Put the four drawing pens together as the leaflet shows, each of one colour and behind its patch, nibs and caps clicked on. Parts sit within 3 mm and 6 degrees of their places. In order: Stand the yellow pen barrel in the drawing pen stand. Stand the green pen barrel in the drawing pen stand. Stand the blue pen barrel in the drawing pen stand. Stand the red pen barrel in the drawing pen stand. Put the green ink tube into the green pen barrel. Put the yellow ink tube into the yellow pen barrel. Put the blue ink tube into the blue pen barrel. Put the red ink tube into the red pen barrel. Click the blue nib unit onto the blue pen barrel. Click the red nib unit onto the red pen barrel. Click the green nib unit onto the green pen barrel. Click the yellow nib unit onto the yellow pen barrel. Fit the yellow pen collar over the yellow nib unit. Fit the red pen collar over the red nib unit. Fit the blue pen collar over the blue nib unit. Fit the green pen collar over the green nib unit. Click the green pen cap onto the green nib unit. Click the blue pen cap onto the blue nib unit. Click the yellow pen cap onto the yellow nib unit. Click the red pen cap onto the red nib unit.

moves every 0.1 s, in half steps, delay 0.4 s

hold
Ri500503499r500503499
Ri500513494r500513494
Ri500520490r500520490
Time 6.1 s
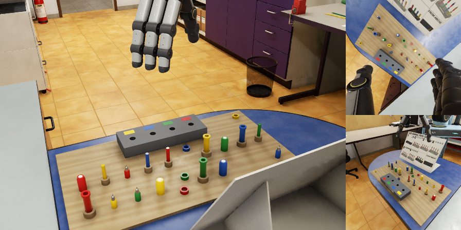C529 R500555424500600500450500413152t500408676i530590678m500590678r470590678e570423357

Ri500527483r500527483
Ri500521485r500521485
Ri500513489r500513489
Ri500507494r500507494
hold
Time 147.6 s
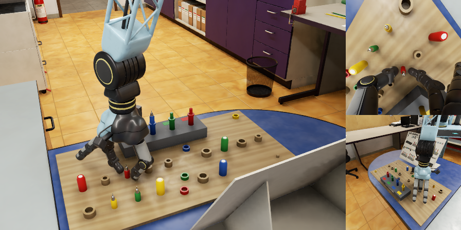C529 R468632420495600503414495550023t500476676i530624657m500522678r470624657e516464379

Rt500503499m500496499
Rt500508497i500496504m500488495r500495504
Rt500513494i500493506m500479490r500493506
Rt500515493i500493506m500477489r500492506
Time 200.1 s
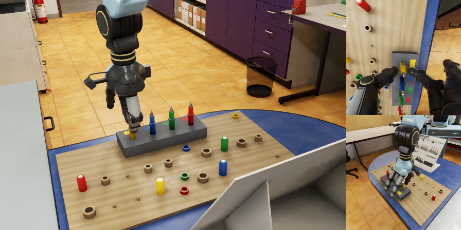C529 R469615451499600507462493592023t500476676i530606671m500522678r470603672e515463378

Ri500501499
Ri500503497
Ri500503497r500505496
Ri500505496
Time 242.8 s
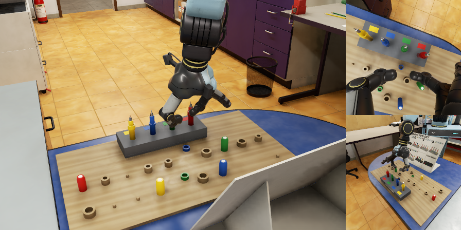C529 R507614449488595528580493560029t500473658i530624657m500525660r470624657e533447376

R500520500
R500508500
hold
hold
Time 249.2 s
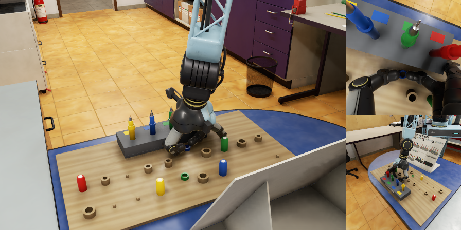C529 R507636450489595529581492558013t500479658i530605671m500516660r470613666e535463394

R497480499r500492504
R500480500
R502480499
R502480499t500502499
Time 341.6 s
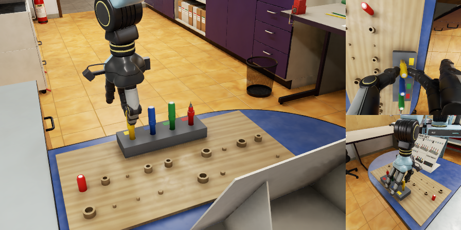C529 R469609451499600506462494592013t500481675i530603673m500517677r470595677e523459382

R500502500
hold
hold
Rt500508497i500503498m500487495
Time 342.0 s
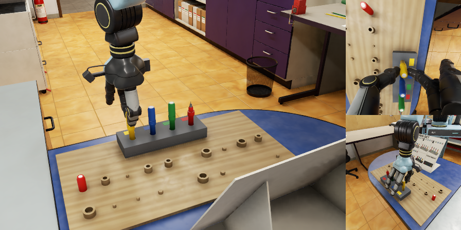C529 R469610450499600506462494592013t500481675i530603673m500518677r470595677e522460382

Rt500499500i500501500m500499500
Rm500501500
hold
Rt500499500i500500501
Rt500498500m500501500r500502499
Rt500494500i500503498m500505500r500505497
Rt500490500i500513491m500509500r500517491
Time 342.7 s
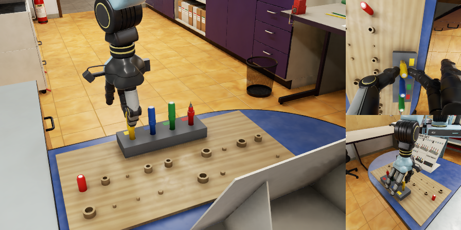C529 R469610450499600507462494592016t500480675i530603674m500519678r470595677e522460382

Rt500492500i500512492m500507500r500519489
Ri500515489m500503500r500517489
R500500500i500509493r500512491
Rr500510492
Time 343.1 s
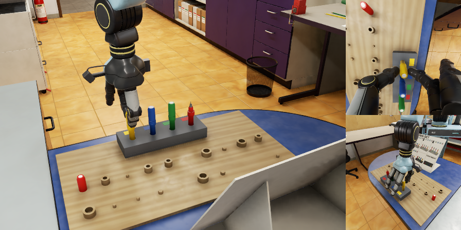C529 R469610450499600506462494592020t500478676i530602674m500521677r470596676e522460382

Ri500505496
Ri500505496r500504497
Ri500505496
Ri500505495
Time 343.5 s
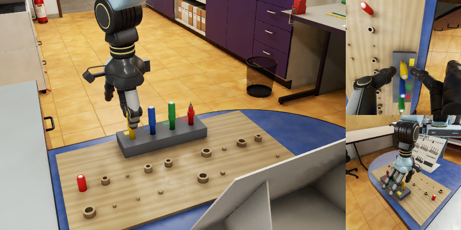C529 R469610450499600506462494592034t500470676i530615665m500528678r470618663e522460382

Ri500505495r500502498
hold
R500494500i500503497
R500486500
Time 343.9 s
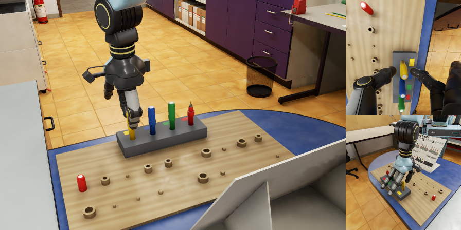C529 R469611450499600506462494592034t500470676i530620662m500527678r470623658e522460382

R500476500i500503497
R500470500i500503497
R500460500i500503497
R499452498
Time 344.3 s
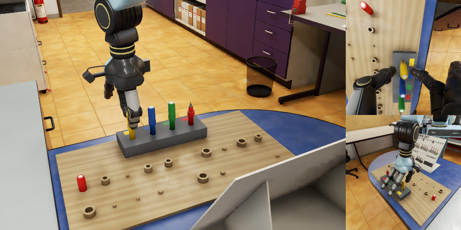C529 R469610450499600506462494592034t500470676i530619662m500527678r470623659e522460382

R488450484
R475456466
R462476443i500506495
R452496428
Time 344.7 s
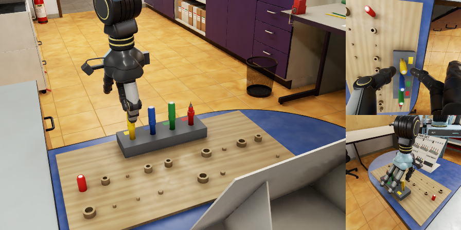C529 R469606451499600507462493592034t500470676i530617664m500527678r470623659e524457380

R446506419498500501500
R445506418i500505496
R448504419i500505496
R451506417i500505496
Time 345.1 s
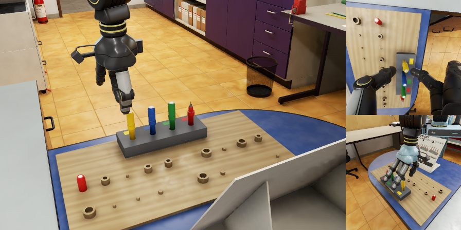C529 R466596446499600507462493592034t500470676i530616665m500527678r470623659e524452374

R449508416i500504496
R450514420
R460536435498500501500i500503497
R473560457i500505496
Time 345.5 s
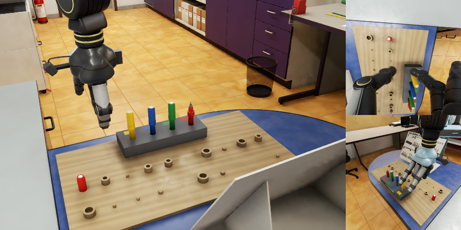C529 R455597430498600506463494592034t500470676i530620661m500527678r470623659e518450366

R489572481
R497570495i500502498
R503560501
R502548504498500501500
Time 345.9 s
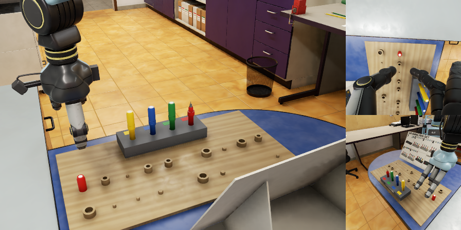C529 R445599413498600506463494593034t500470676i530621660m500527678r470623659e512451358

R501534502
R500522500
hold
R499502498
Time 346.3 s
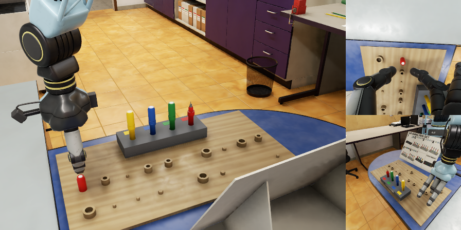C529 R443615410498600505463494593034t500470676i530625657m500527678r470623659e506459360

hold
hold
hold
hold
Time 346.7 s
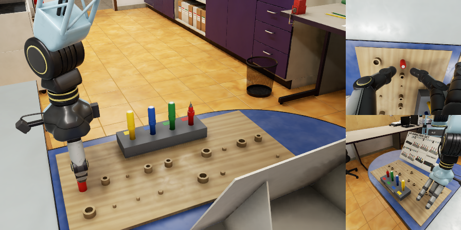C529 R443620410498600504463495593034t500470676i530625657m500527678r470623659e504462363

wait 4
R500508500t500501500r500502498
R498518501t500504499i500497503m500494499r500500499
R498526501t500501500i500499500m500499500r500502498
R500530500t500505499i500497503m500492498r500501499
R502532499t500500501i500501499m500501501r500505496
R500532500t500502500i500503497m500497500r500504497
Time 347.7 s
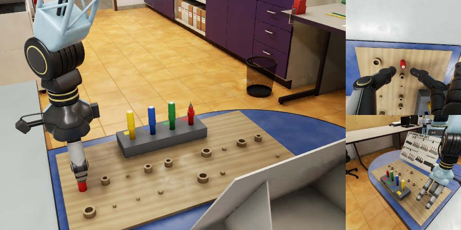C529 R442620410498600505463495593034t500470676i530625657m500527678r470623659e504462363

R500526500t500499501i500504496m500504502r500504496
R500518500m500503501
R500508500i500505496r500503497
hold
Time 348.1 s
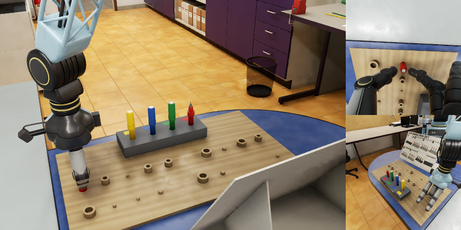C529 R442626410498600504463495593026t500473675i530621660m500522677r470621660e501466364

Ri500503497
Rt500502500m500498500r500503497
Rt500505500m500495500r500502498
Rt500505500m500495500
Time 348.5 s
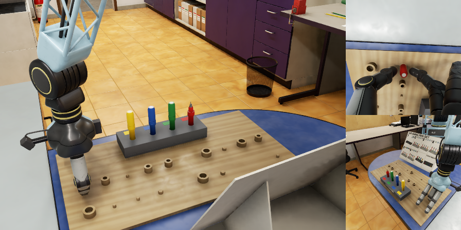C529 R442630410498600504463495593030t500472676i530622660m500525678r470621660e500469365

Rt500505500m500495500
Rt500505500m500495500
Rt500505500m500495500
Rt500505500m500494500
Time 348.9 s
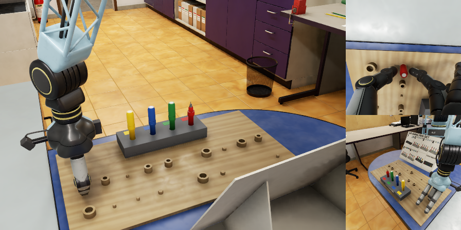C529 R442630410498600505463495593029t500473676i530625657m500525678r470622659e500469365

Rt500504498i500499501m500494497
Rt500510496i500493506m500484493r500499500
Rt500516493m500475488r500496504
Rt500516493i500492506m500474488r500493505
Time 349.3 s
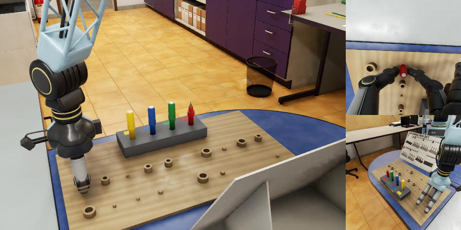C529 R442630410498600505463495593017t500479676i530625657m500519679r470621660e500469365

Rt500517493i500492506m500474488r500494505
Ri500492506r500492506
Ri500492505r500492505
Ri500492505r500495503
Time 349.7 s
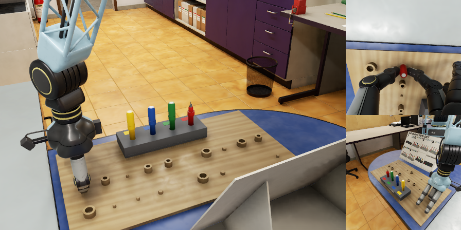C529 R442630410498600505463495593013t500481676i530620661m500517678r470618663e500469365

Ri500492505r500498501
R500498500i500492505r500495503
R500494500i500492505
R500488500
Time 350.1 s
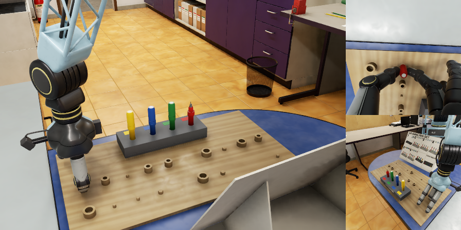C529 R442630410498600505463495593013t500481675i530610668m500517678r470609670e500469365

R500482500
R500478500
R500472500
R500464500
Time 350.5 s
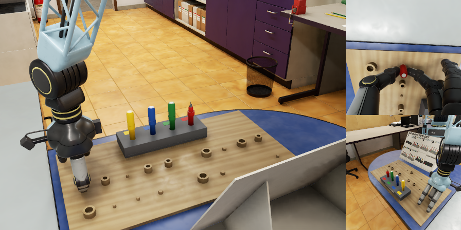C529 R442630410498600505463495593013t500481675i530601674m500517678r470603673e500469365

R500454500
R500440500
R500428500
R500414500
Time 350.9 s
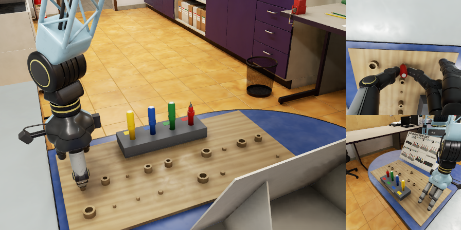C529 R442626410498600505463495593013t500481675i530598676m500517678r470602674e502466364

R502408499e540450481
R510410506
R523422520
R540446538
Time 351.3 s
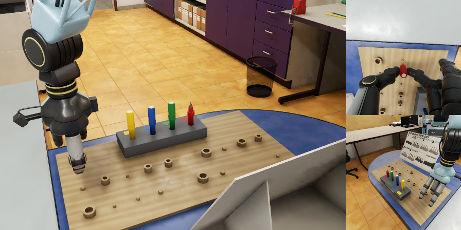C529 R442614410498600505463495593013t500481675i530598676m500517678r470602674e506458361

R559474554
R570494562
R574500562
R574502558
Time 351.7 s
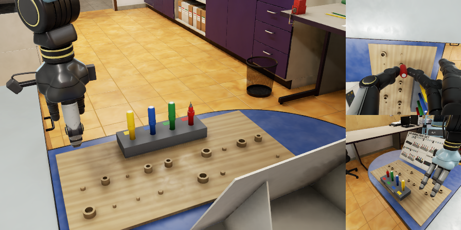C529 R443598410498600505463495593013t500481675i530598676m500517678r470602674e514449357

R574500558
R573500560
R575500564
R575500564
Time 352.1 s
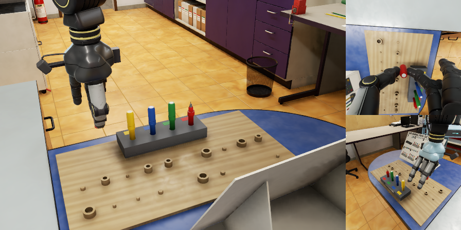C529 R457593423498600505463495593013t500481675i530598676m500517678r470602674e522445363

R572500563
R571500559
R572500559
R575500559
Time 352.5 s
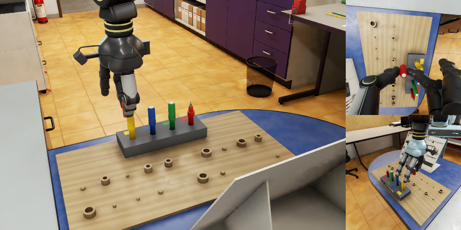C529 R470593433498600504462495593013t500481675i530598676m500517678r470602674e530444369

R573500560
R571500559
R568500558
R563500554502500499500
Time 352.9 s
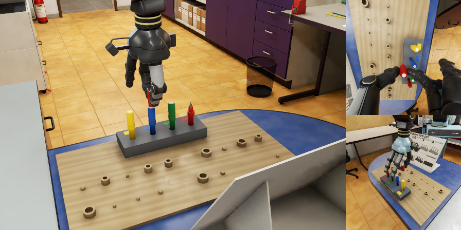C529 R485593446498600504462495593013t500481675i530598676m500517678r470602674e537444376

R555502549
R541510536
R526522521
R511528508
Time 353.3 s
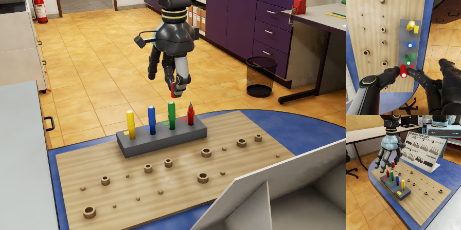C529 R500593458498600504462495593013t500481675i530598676m500517678r470602674e544445382

R502522504
R501514502
hold
hold
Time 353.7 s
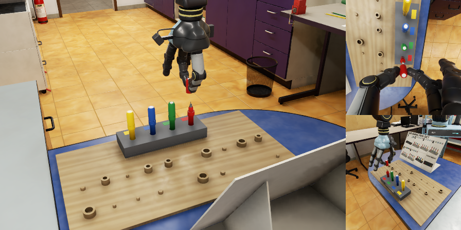C529 R511595467498600505462495592013t500481675i530598676m500517678r470602674e548447387

hold
hold
hold
hold
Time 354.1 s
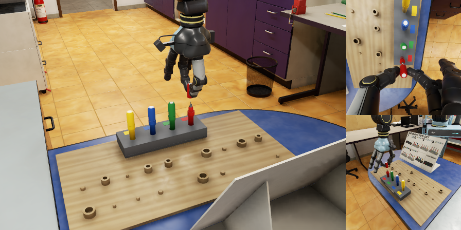C529 R511599468498600505462495592013t500481675i530598676m500517678r470602674e547449389

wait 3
R499504498
R499508498
R499512498
R500512500
R500512500
R501510502
R501510502
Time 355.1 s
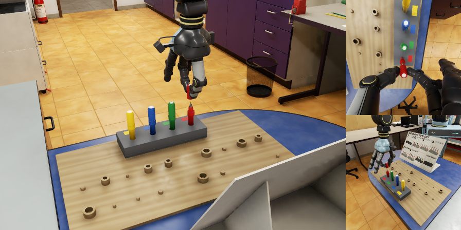C529 R511600467498600505462495593013t500481675i530598676m500517678r470602674e547450389

R502512499
R502512499
R502512499
R500510500
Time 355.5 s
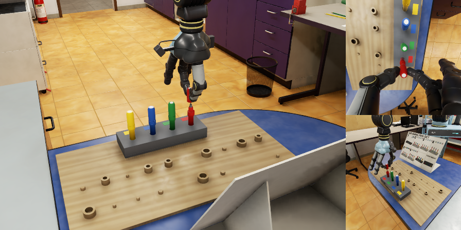C529 R511602467498600505462495593013t500481675i530598676m500517678r470602674e547451390

R499508498
R497506499
R500504500
R500504500
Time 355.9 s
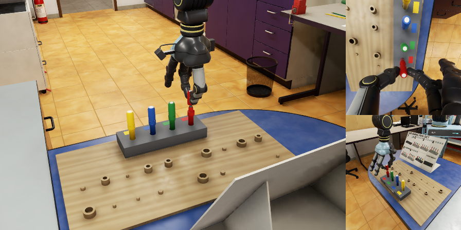C529 R511605467498600505462495593013t500481675i530598676m500517678r470602674e546452391

R502506499
R499506498
R500506500
R500504500
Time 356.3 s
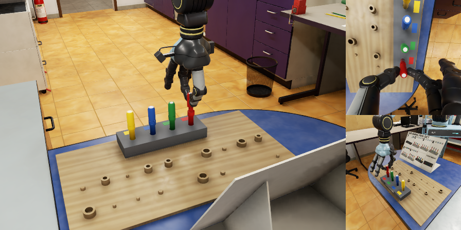C529 R511606467498600505462495593013t500481675i530598676m500517678r470602674e546453392

R500506500
R500506500
R500506500
R500506500
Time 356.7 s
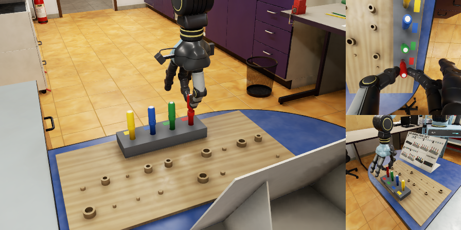C529 R511607467498600505462495593013t500481675i530598676m500517678r470602674e546453392

R499506498
R500506500
R500504500
R500504500
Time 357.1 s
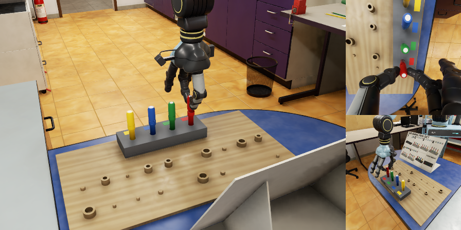C529 R511608467498600505462495593013t500481675i530598676m500517678r470602674e545454393

R500504500
hold
R500502500
R500504500
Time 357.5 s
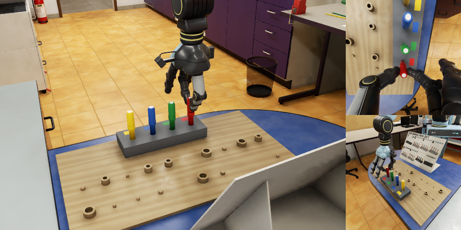C529 R511609467498600505462495593013t500481675i530598676m500517678r470602674e545455393

R500504500
hold
hold
R500504500
R500506500
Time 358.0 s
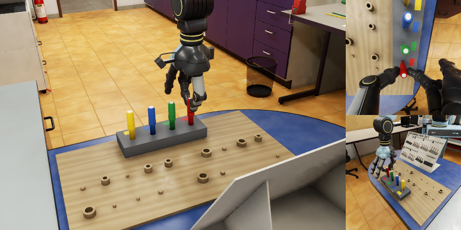C529 R511610467498600505462495593013t500481675i530598676m500517678r470602674e545455393

hold
R500508500
hold
R500510500
hold
R500512500
R500512500
R501512497
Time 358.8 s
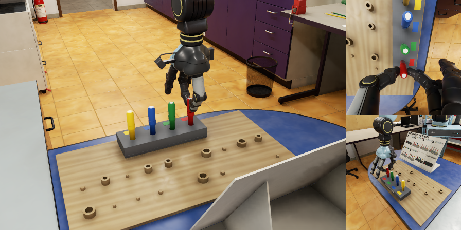C529 R511610468498600505462494592012t500481675i530598676m500517678r470602674e545455394

R501514497
hold
R500514500
hold
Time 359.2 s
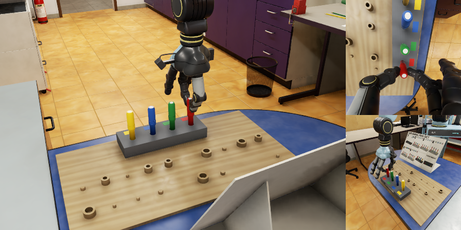C529 R511611468498600505462494592012t500482675i530598676m500517677r470602674e545456394

hold
R502508499
R501502497
R499500498e509498505
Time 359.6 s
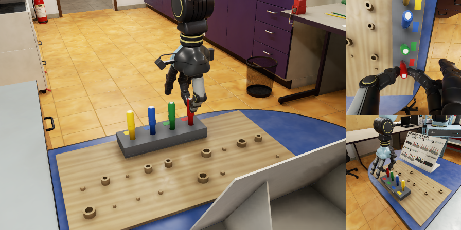C529 R511611467498600505462494592012t500482675i530598676m500517677r470602674e545456394

R500498500
R501496502
R500494500
R499494498
hold
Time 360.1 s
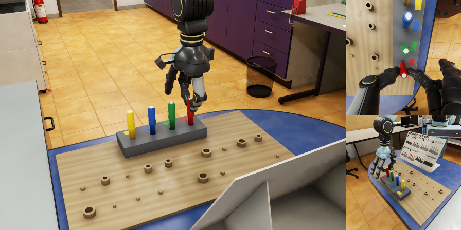C529 R511610467498600505462494592012t500482675i530598676m500517677r470602674e545455394

hold
hold
hold
hold
